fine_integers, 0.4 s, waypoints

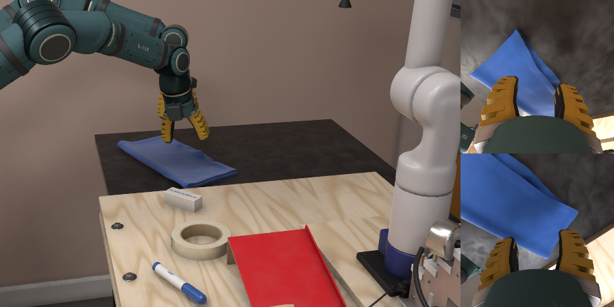R 672 29 78, 20 8 -98, 90 -42 15, 61. L 686 198 79, 3 -9 -100, 91 -41 7, 56. Camera 366 -1428 629, 26 89 -37, 96 -27 3
67177,2937,7809,25897,16718,3264,6071,68650,19801,7902,25637,16543,-296,5578

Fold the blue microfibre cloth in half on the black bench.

65222,4624,6923,27967,13532,3672,5381,69298,17271,6934,27505,13452,-1318,5450
